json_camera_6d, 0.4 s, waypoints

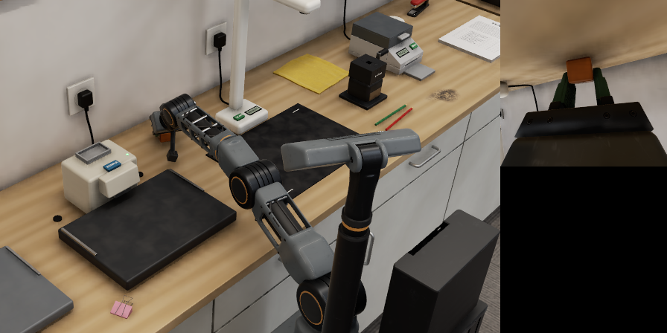R -240 -108 2195, -32 19 93, -92 16 -35, 32. Camera 1245, 6 -81 -58
{"arm": {"position": [-0.240, -0.108, 2.195], "rotation": [0.216, 0.969, -0.121, -0.923, 0.162, -0.350], "gripper": 0.032}}

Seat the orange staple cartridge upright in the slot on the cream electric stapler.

{"arm": {"position": [-0.235, -0.113, 2.187], "rotation": [0.164, 0.977, -0.139, -0.949, 0.118, -0.291], "gripper": 0.000}}
